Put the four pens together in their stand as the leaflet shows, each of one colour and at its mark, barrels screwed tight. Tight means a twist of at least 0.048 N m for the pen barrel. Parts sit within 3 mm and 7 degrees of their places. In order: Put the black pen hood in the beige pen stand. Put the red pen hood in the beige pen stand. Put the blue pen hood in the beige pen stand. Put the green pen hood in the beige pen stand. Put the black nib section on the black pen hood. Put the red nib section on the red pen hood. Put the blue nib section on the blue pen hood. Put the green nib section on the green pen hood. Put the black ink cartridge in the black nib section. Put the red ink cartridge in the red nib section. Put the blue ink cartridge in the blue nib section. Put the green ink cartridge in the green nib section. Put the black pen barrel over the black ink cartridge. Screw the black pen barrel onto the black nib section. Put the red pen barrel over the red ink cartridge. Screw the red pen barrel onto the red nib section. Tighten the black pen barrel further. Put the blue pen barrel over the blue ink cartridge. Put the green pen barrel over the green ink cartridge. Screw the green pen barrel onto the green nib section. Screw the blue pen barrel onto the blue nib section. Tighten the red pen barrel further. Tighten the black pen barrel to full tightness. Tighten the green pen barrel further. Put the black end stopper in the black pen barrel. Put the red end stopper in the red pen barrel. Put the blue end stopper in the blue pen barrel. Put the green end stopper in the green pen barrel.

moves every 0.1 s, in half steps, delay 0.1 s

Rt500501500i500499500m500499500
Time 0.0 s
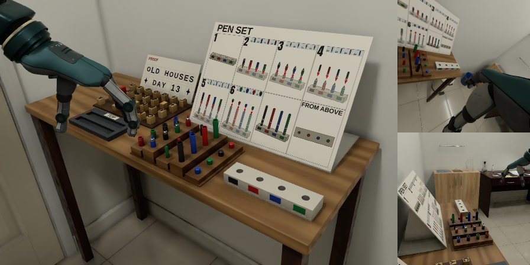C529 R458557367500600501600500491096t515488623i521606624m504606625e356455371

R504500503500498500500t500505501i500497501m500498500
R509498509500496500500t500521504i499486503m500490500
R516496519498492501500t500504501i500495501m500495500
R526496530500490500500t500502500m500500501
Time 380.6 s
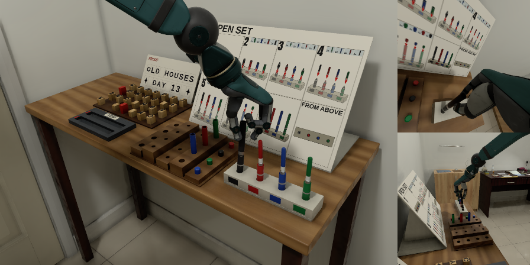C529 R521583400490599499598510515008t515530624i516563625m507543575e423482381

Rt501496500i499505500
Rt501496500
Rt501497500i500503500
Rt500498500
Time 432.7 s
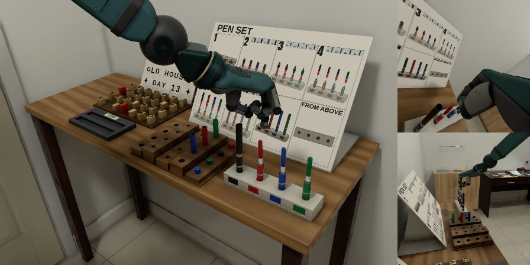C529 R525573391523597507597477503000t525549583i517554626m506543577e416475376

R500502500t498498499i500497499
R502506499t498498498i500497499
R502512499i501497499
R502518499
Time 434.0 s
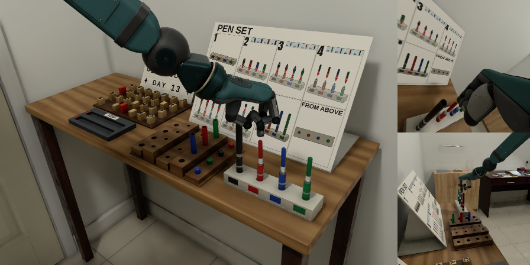C529 R526577391523597507597477503000t521544580i518546624m506543575e418477376

R500502500i499502501
R499506498i499502501
R499508498
R498506501
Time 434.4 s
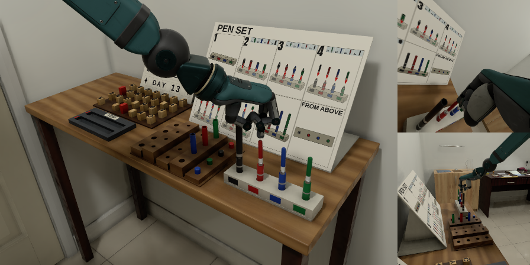C529 R526578391523597507597477503000t521544580i517547624m506543575e419477376

R498506501
R498506501
R500506500
R500506500
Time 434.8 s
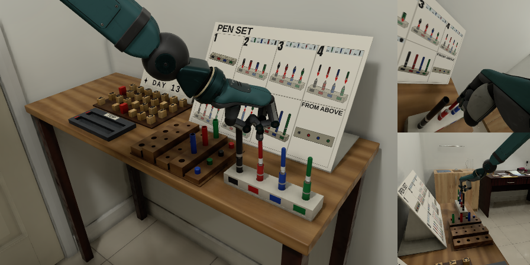C529 R526579391523597507597477503000t521544580i517547624m506543575e419478376

R499506498
R499508498
R499510498i500502501
R500512500
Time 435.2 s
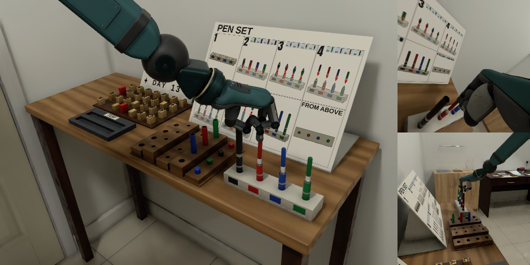C529 R526580391524597507597476503000t521544580i517547624m506543575e419478376

hold
hold
hold
Ri500498499
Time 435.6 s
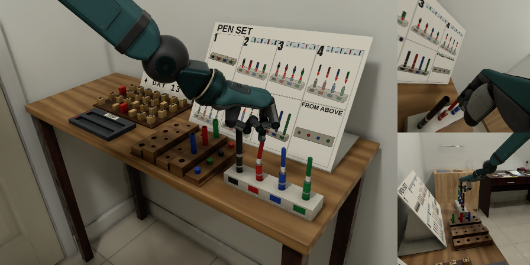C529 R526580391524597507597476503000t521544580i517550625m506543575e420478376

hold
hold
R497514499i500496499
Ri500497499
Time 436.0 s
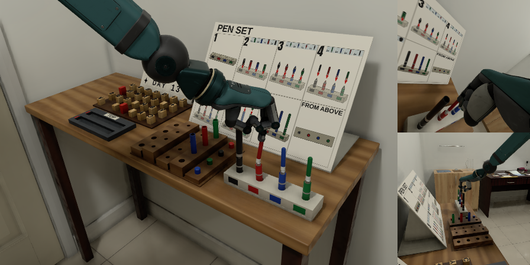C529 R526580391524597507597476503000t521544580i517549625m506543575e420478376

R497516499i501495498
R498518501i500498499
Ri500499500
Ri499502501
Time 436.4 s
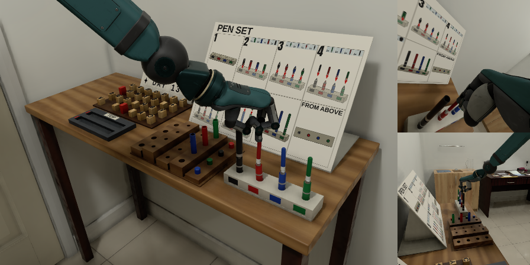C529 R526580391524597507597475503000t521543580i518545623m506543575e420478376

Ri500501500
Ri499502501
hold
hold
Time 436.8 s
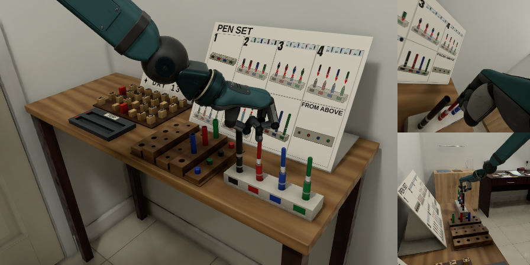C529 R526580391524597507597475503000t521544580i518546624m506543575e420478376

R499518498501500502500i499502501
R499518498502500499500i499503501
R499518498501502497500
R499518498502502495500
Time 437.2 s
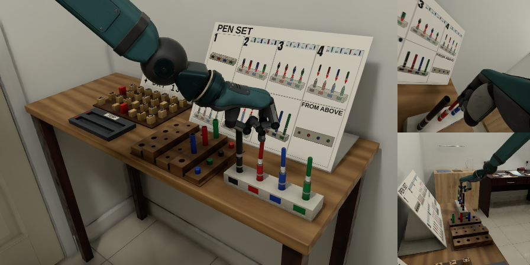C529 R526580391527596508596473502000t521544580i517551625m506543575e420478376

R499518498503502492500i500498499
R497518499501502493500i500497499
R499518498500500496500
R499518498501500497500i500499500
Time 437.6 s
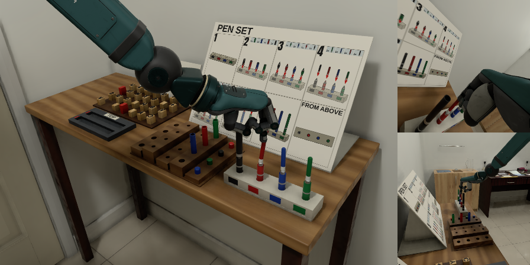C529 R526580391532594509595467501000t521544580i517552626m506543575e420478376

Ri500497499
Ri500496499
R500516500i501493498
Ri501494498
